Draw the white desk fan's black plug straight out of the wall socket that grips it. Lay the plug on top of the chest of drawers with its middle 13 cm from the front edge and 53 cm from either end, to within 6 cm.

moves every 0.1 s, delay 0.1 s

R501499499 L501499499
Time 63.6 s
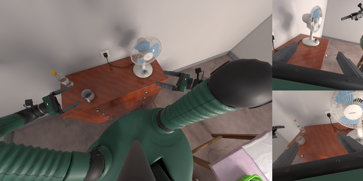C565 R536616328416532545552523582110e549535272 L405629305580518558557510418110e397560236

B504496495
B512486484
B521476473
B525471467
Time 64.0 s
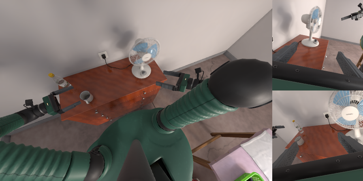C565 R537615329417532545553522582110e551535274 L406629306580517558557510419110e398561237

L507498508 B523473470
B515482480
hold
hold
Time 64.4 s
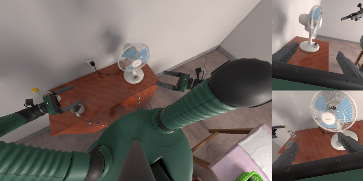C566 R535617327416532544552525582110e547535268 L404629303580519557557509418110e394560231

hold
hold
hold
hold
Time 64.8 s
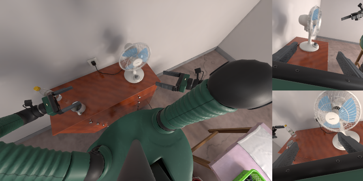C565 R536615328416532545553523582110e550535272 L405629305580518558557510418110e398561237

hold
hold
hold
hold
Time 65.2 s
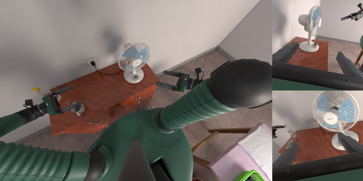C565 R536616328416531545552524582110e549535272 L404629305580518558557510418110e396560236

L498507510497498501500
L498515522492496503494
L497523534488493505500
L496528541486490507490
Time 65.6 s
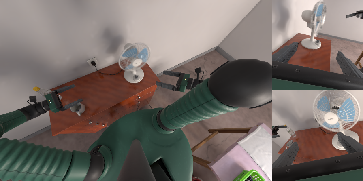C565 R536616328416532545553523582110e550535272 L404634311577525559560505420104e397561239

L495530546486487507500
L494530547486486507495
L493528547486485507500
L492527548486483507495
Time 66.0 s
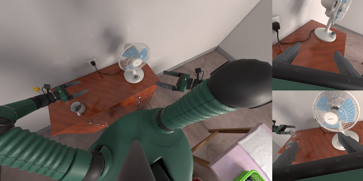C565 R536616328416532545553523582110e549535272 L401647331564544564572495431094e400563248

L492525549487481507500
L492523550488479507494
L492520551489477507500
L493517551491475507494
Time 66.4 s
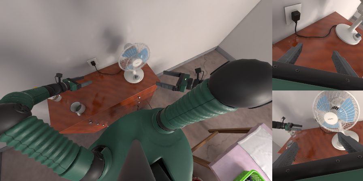C565 R536616328416532545553523582110e549535271 L398658352541561568588491454083e405564258

L494513548493473507500
L496508545495472506494
L499502542497472505500
L502498538499472505500
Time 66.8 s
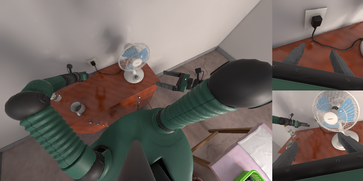C565 R536616328416532545553524582110e549535271 L396664372510570571599495491071e415566268

L505494534501471505500
L507492528503472504500e507509510
L509489520504476503500e499509507
L506487514505480502500
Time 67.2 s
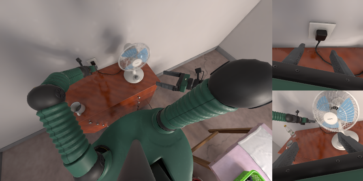C565 R536616328416532545553524582110e549535271 L398662386475568569594500533071e423569276

L507489509504486502500
L506492504503490502500
L504495501502495501500
hold
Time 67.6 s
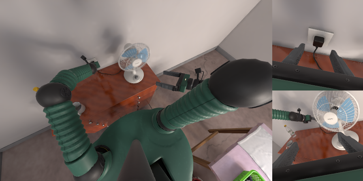C565 R536616328416532545553524582110e549535271 L401659389464565567588500547071e427570278

L499498499
hold
hold
hold
hold
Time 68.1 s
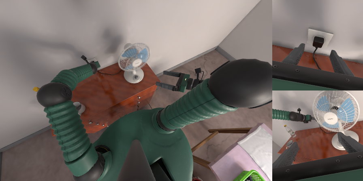C565 R536616328416532545553524582110e549535271 L401659389464564567588500548071e428571279

L500498498
L500497497
hold
hold
hold
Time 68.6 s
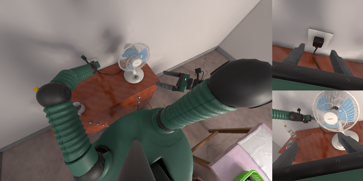C565 R536616328416532545553524582110e549535271 L401659389464564567588500548071e428570279

L495508509500500500495
L490517519500500500487
L487521523
L487519522501500500492
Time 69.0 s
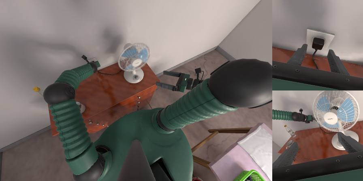C565 R536616328416532545553524582110e549535271 L398664395463565567588500548058e427576282

L490514516
L494508510
L496502505501500500500
hold
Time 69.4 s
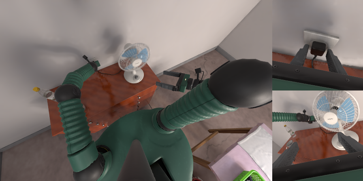C565 R536616328416532545553524582110e549535271 L395670401463564567588500548050e425587286

hold
L500499498500500500460
L500499498500500500460
L500498499500500500460
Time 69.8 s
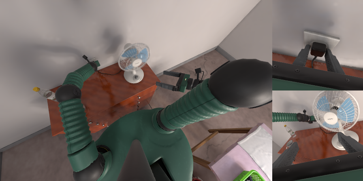C565 R536616328416532545553524582110e549535271 L395670401463564567588500548037e425588286

L500498499501500500490
L500498499501500500490
L500498499500500500490
hold
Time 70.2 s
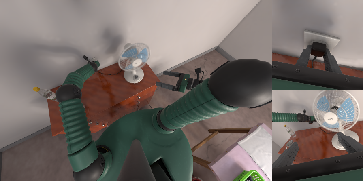C565 R536616328416532545553524582110e549535271 L395670401463564567588500548035e425588287

hold
hold
hold
L502498496
L503498493
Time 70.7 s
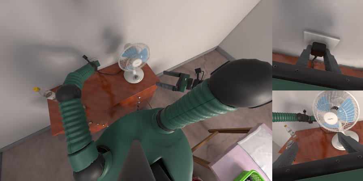C565 R536616328416532545553524582110e549535271 L395670401463564567588500548035e425588287

L506498489
L508498484
L511498480
L512498478
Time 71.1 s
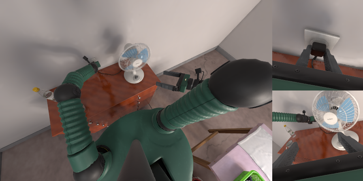C565 R536616327416532545553524582110e550535270 L397670398463563568588500548035e427585285

L510498479
L508499481
L508500483
L507500484
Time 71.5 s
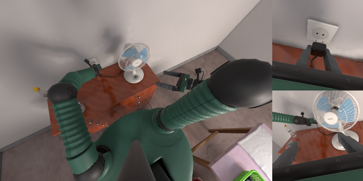C565 R536616328416531545552524582110e549535271 L401670391463564568588500548035e427578283

L504498489
hold
hold
L499499499
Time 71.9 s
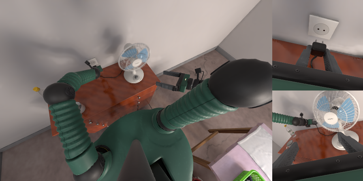C565 R536616328416531545552524582110e549535271 L402670388463564567588500548035e427576282

hold
L500498497500501500500
L503498493500506504500
L506498488500511509500
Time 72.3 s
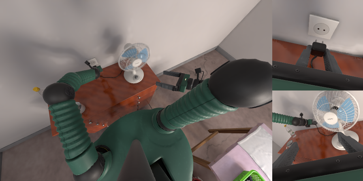C565 R536616328416532545552524582110e549535271 L402670387464564568589502545035e426575281

L509499482500517513500
L510499478500521516500
L512499477500524518500
L513500476499525519500
